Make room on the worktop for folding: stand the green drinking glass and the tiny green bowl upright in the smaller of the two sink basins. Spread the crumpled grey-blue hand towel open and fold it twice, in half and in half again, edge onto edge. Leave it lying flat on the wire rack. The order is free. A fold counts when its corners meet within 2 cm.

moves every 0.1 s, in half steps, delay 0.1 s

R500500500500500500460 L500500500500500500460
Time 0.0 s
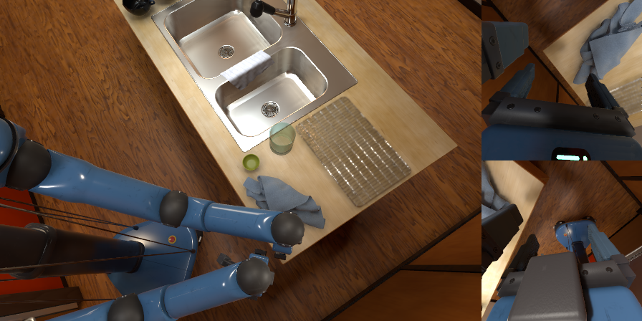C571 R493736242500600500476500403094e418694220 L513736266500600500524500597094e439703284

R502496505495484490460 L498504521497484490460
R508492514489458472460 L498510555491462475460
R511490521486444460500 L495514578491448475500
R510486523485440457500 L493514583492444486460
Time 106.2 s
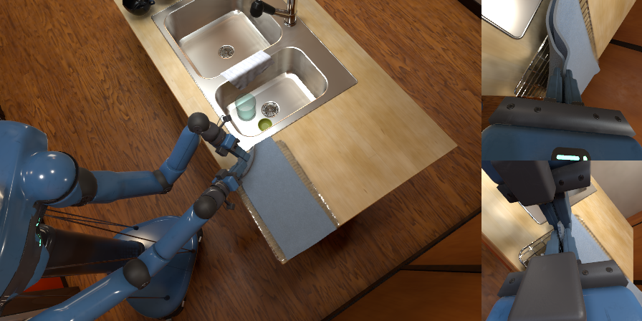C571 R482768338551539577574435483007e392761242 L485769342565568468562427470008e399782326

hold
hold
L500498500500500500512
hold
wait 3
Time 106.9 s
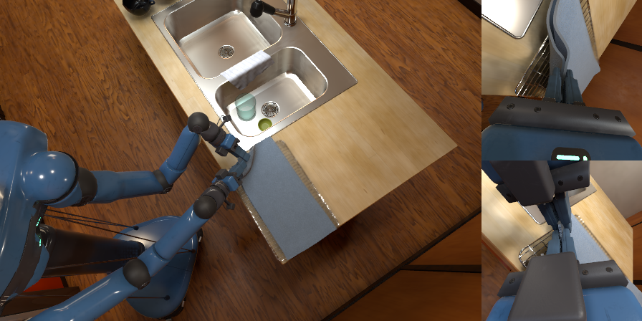C571 R481768338551539577574435484007e392762242 L485769342565568468562427470021e399782326

hold
L502498501501500498512
L512496503
L524494505499500497503
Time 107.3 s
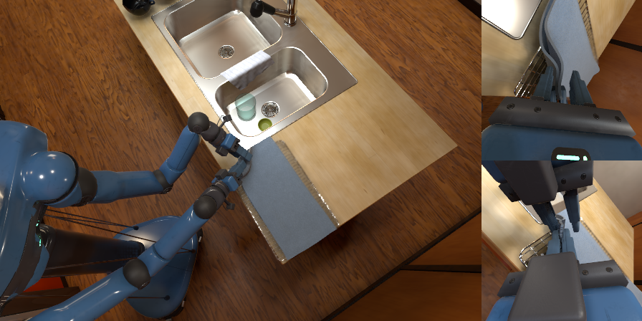C571 R481768338551539577574435484007e392762242 L486768343566568468561427470032e400782326

L532500512498500495500
L533510520497500492500
L533518526494500489500
L531520530492500486500
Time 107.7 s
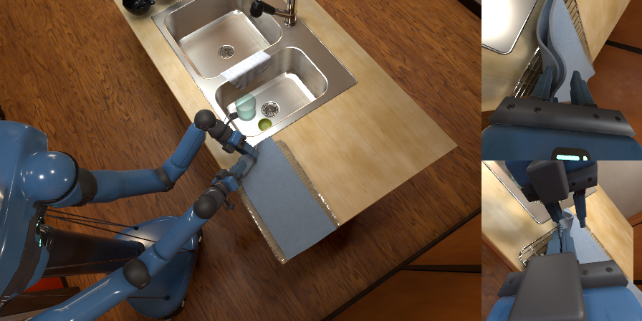C571 R481768338551539577574435484007e392762242 L494770346569563465557422472036e401781328

L533520530494500487500
L535520531496500488500
L537518532495500490500
L534514533497500492496
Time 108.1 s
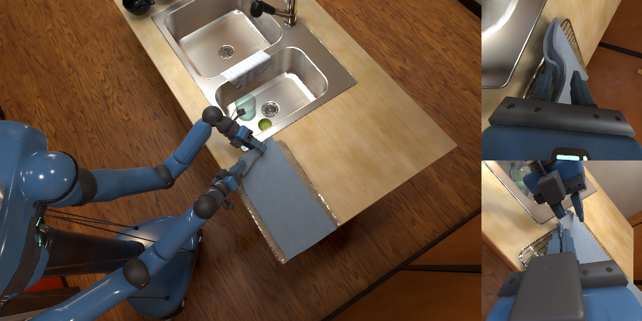C571 R481768338551539577574435484007e392762242 L502775354574555462549417475036e403779331

L531508530498500495500
L528506526499500497494
L524504520
L518502514
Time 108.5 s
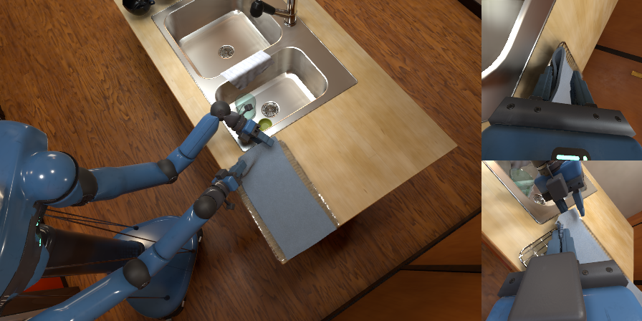C571 R481768338551539577574435484007e392762242 L509777360576553461547415476030e407775335

L509500506
hold
hold
L500500500500500500470
L500500500
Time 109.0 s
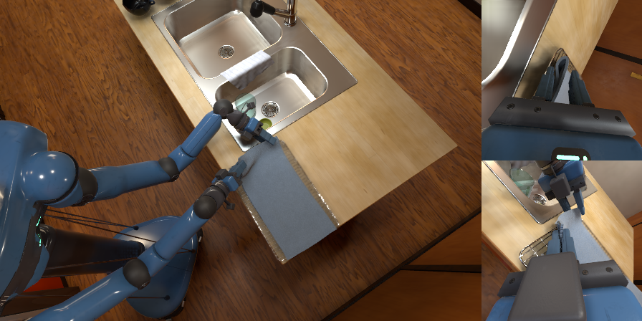C571 R481768338551539577574435484007e392762242 L510777360576553461547415476030e408775336

hold
hold
hold
hold
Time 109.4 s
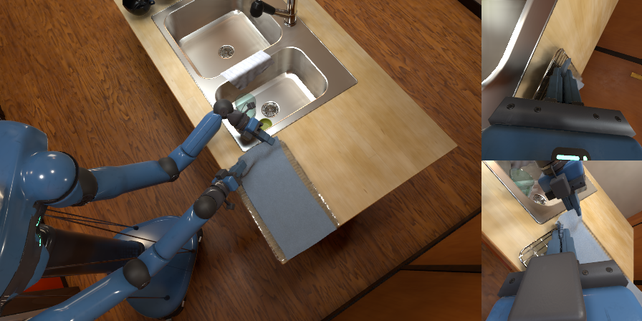C571 R481768338551539577574435484007e392762242 L510777360576553461547415476007e408775336

hold
hold
R497494497506502500500 L501486496512504498500
R494488493513502501500 L501472492522508498500
R495484490516502502500 L503466488526508499500
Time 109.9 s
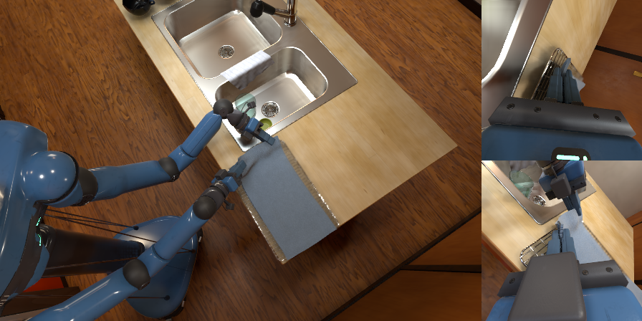C571 R481767337551536578574436480007e391763240 L510774360575555464546417468007e409774336

R498480488518502503500 L503462486529510498500
R499474487521502502500 L505456481531512497500
R501468486521504502500 L509450478533512498500
R504460478523504502500 L512442470534510501500
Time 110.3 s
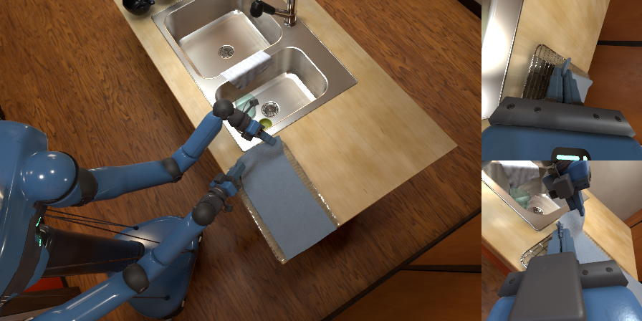C571 R481762334553525581575441470007e390766237 L511764356573562472541427446007e413772334

R510450469526504504500 L515434461533508504500
R515444461530506505500 L521428452528504507500
R521434452533506509500 L528424445524498510500
R528432440537510515500 L534424436524498510500
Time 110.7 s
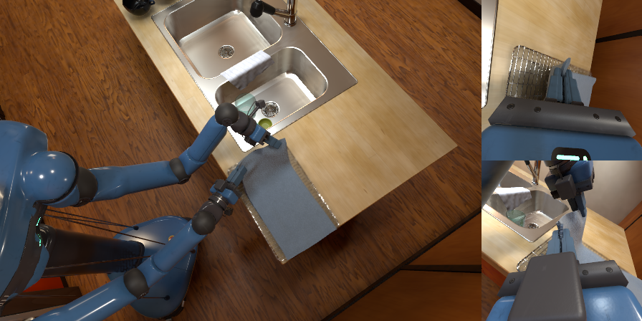C571 R483751327555511583575451457007e389769234 L515751347570569483541441431007e421767332

R533434433541512521500 L537430428525498512500
R537442427544512524500 L539438423525498512500
R544450421545514526500 L543448418523498511500
R547468418547518529500 L549468414522498511500
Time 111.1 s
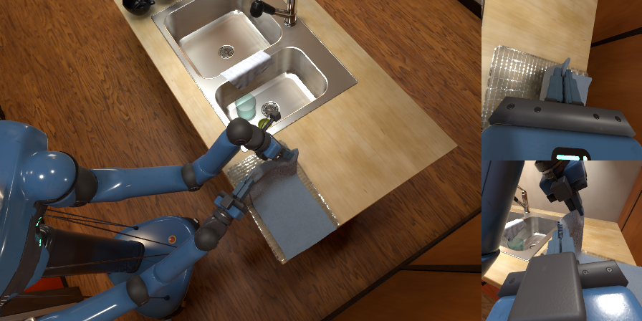C571 R492736309563492577576485436007e391771227 L525735328563578499548461421007e439752318

R548486416547522534500 L552486413522500509500
R547502418546524535500 L548500416522500509500
R546510421544526537500 L545510419520498508500
R543522429544526537500 L543522424521500506500
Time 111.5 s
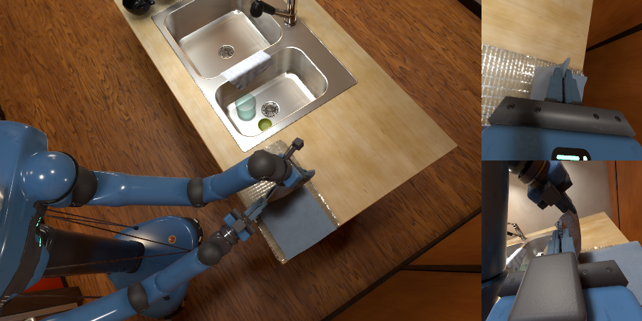C571 R503736291579487560561529426007e390773222 L536735309557581513551478417007e446744302

R539530434543524534500 L540530432519500505500
R533536442539520532500 L533538442515500506500
R531538450538518530500 L528540451511500504500
R525538458535516527500 L525540458509500504500
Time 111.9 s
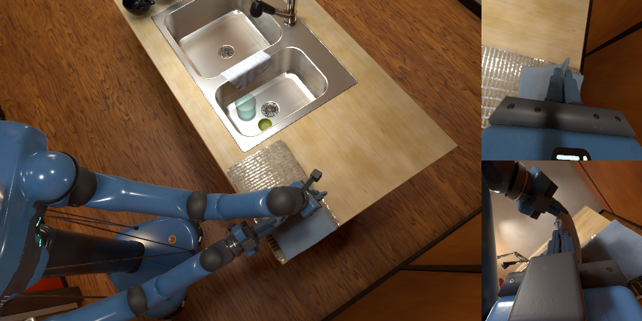C571 R510742279589491545542559431006e390774220 L543742297554581522551490415007e447741293

R520538465530514522500 L520538465509500504500
R516536470526512521500 L515536472507500503500
R515532474525512518500 L514534475506500502500
R513530479523510518500 L512530481506500502500
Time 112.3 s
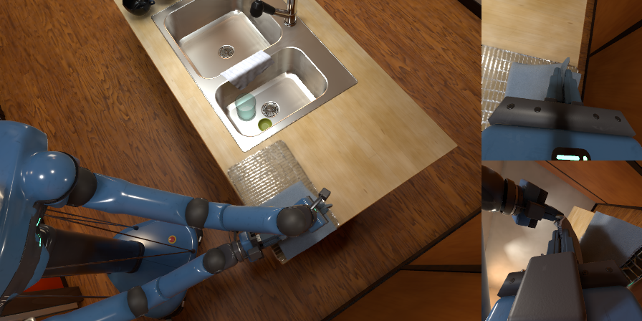C571 R515751270594497533521581445006e389775219 L548751289551581528552497415007e447739286

R508528484522508515500 L508526484506500502500
R504516489513506510500 L504516489
R501506496 L501504496502500501500
hold
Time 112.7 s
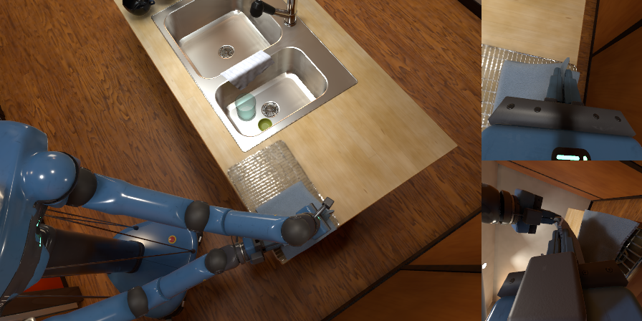C571 R516755268596501529513587453006e389775219 L549755286550581530552500415007e447738284

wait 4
R498498499
hold
hold
R504516491510504508500 L503512493502500501500
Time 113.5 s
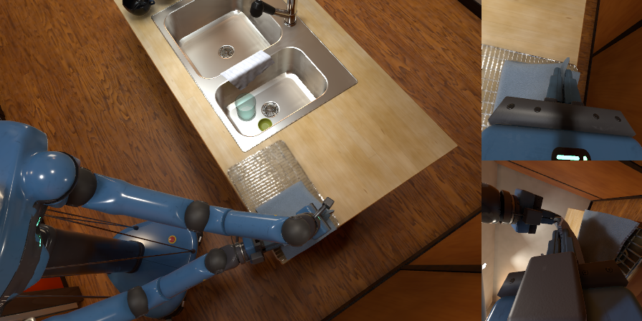C571 R516755268596501529513587453006e389775219 L549755286550581530552500415007e447738284

R508534484518508516500 L508528484504500501500
R510544480521508519500 L511538478506500502500
R508548480522508521500 L511542477506502502500
R505548483522508520500 L510544480506502502500
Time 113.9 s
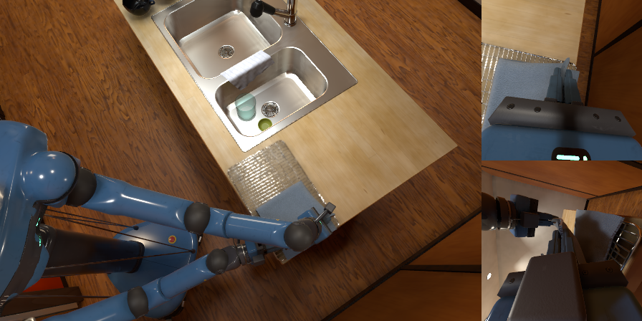C571 R518763264596509525501593464006e390775218 L551762283549581533552503415007e448736281

R503546486521510519500 L508540486506500502500
R504540489519508518500 L504534489504500501500
R503534493516506515500 L503530493503500503500
R500526494513506511500 L502524494
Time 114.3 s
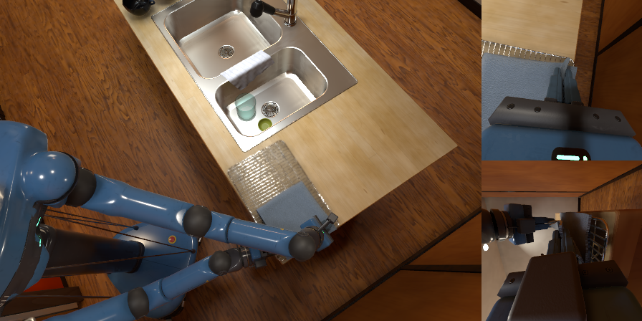C571 R519773262596519521486597479006e390775218 L553771280547581536552507415007e449732279

R500518496510504508500 L501516496502500501500
R499510497504502506500
hold
hold
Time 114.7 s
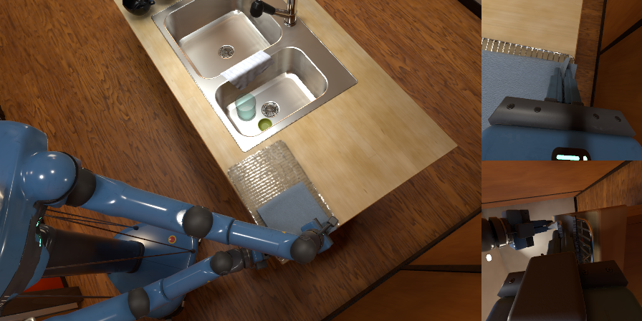C571 R519776261595523520480597485006e390775218 L553774279547581536552509415007e449731279

hold
R499496502500500500513 L500500500500500500540
R501492503 L500498500500500500540
R502490501 L500496500500500500540
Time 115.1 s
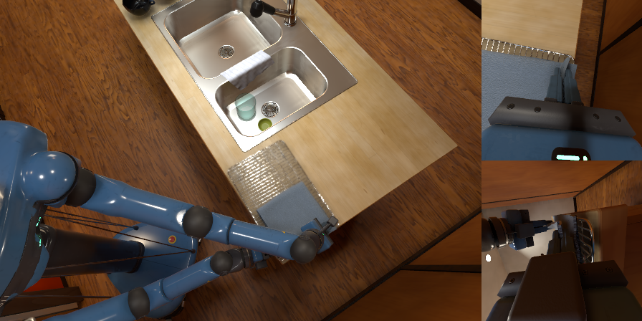C571 R519776261595523520480597485006e390774218 L553774279547581536552508415007e449731279

R502490501 L499496502500500500540
R502492501 L497496501500500500535
R497494501 L498496499
R482496497 L501490498
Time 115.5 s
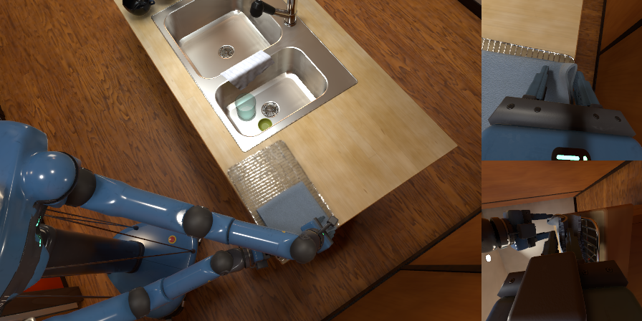C571 R519774261595523520480597485019e391774219 L553773279547581536552508415060e449732279

R468496494 L498480499500500500520
R463496490501500498500 L489462500496500494500
R465494486499500497531 L478448502492500488500
R475496471495498491500 L457458505494502489500
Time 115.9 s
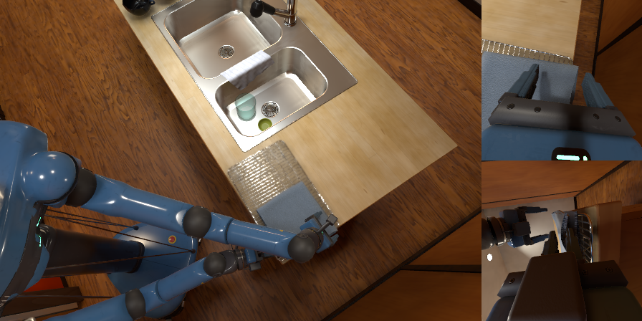C571 R513774259595522520481597485019e386777217 L552767279549580534552505415080e448734279

R487498456491498484500 L435476507497502490500
R492502443488498480500 L419488505500500494500
R493502437488498476500 L403496505502500494500
R495500431486498475500 L394500508504502495500
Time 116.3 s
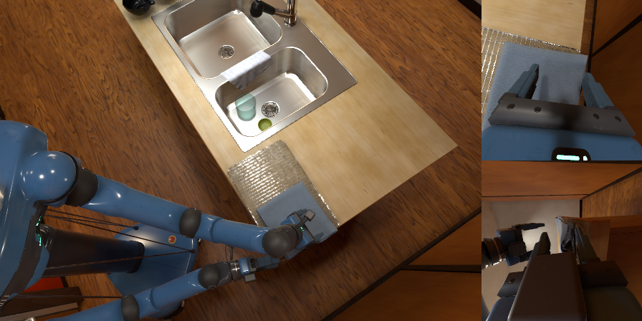C571 R510774247597509520495597477050e378783210 L533762280556577532551499414080e435757281

R494500433486496475500 L391500509504502495500
R493500446489496479500 L392500507503502497500
R497502471 L392502507503502497500
L392502507503500497500
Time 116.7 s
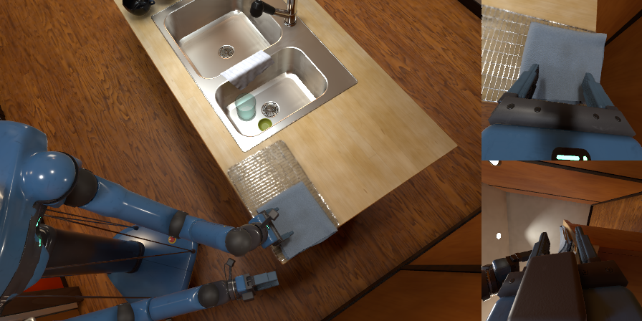C571 R508774236597498522509595469050e374786205 L509762282560573532548499412080e419773283

L391504509503500497500
L401516511503502497500
L421538514502500501500
L445556515500500504500
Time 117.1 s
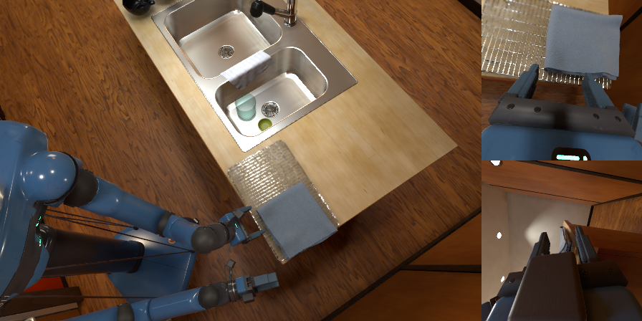C571 R508774236597498522509595469050e374785205 L488766285562572533548499412080e403783286

L463566518497500507500
L477556515
L489528506
L496506500499500502500
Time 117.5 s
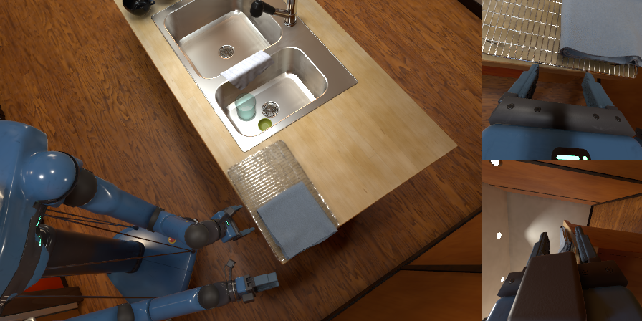C571 R509774236597498522509595469050e374785205 L482777288559574532547500412080e393787291

hold
hold
hold
L500518506
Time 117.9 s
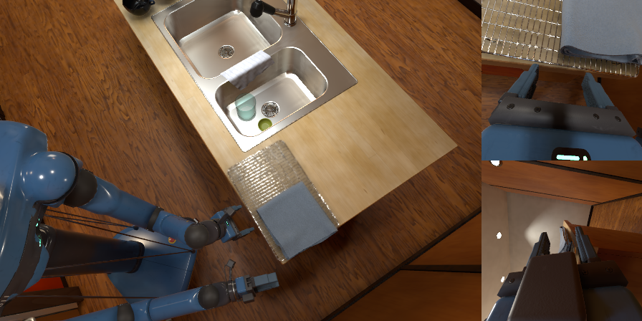C571 R508774236597498522509595469050e374785205 L482777287559574532547500412080e393787291

L501534513
L509532516
L519522516
L523512513
